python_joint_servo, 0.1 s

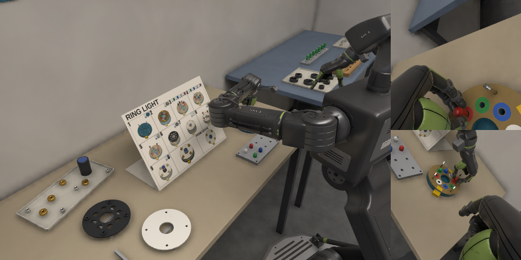R joints 91 85 -68 137 102 -69 10, 328 -232 1040, 0 2 -100, 71 71 1, 72, tips 15 -12 123, 15 105 124, 7 44 75, -10 40 66, -21 39 60. L joints 82 23 -88 88 63 -58 28, 552 -2 889, 2 6 -100, -74 67 2, 9, tips 15 -33 124, 23 -56 125, 7 -58 126, -10 -43 56, -22 -41 51. Torso joints 382. Base. Camera -367 868 1614, 71 -44 -55, -54 -84 -2
right.servo_j([1.592, 1.489, -1.180, 2.392, 1.786, -1.196, 0.170])
right.gripper.move(0.072)
right.move_thumb(0.015, -0.012, 0.123)
right.move_index(0.015, 0.105, 0.124)
right.move_middle(0.007, 0.044, 0.075)
right.move_ring(-0.010, 0.040, 0.066)
right.move_little(-0.021, 0.039, 0.060)
left.servo_j([1.423, 0.404, -1.530, 1.540, 1.105, -1.004, 0.484])
left.gripper.move(0.009)
left.move_thumb(0.015, -0.033, 0.124)
left.move_index(0.023, -0.056, 0.125)
left.move_middle(0.007, -0.058, 0.126)
left.move_ring(-0.010, -0.043, 0.056)
left.move_little(-0.022, -0.041, 0.051)
torso.move(0.382)
base.move(0.000, 0.000, 0.000)

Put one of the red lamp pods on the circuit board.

right.move_thumb(0.016, -0.012, 0.123)
right.move_index(0.015, 0.106, 0.124)
right.move_ring(-0.010, 0.040, 0.067)
right.move_little(-0.021, 0.039, 0.059)
left.servo_j([1.418, 0.400, -1.532, 1.536, 1.100, -1.000, 0.486])
left.gripper.move(0.000)
left.move_thumb(0.015, -0.040, 0.122)
left.move_index(0.023, -0.053, 0.124)
left.move_middle(0.006, -0.053, 0.124)
left.move_ring(-0.011, -0.043, 0.056)
left.move_little(-0.021, -0.041, 0.051)
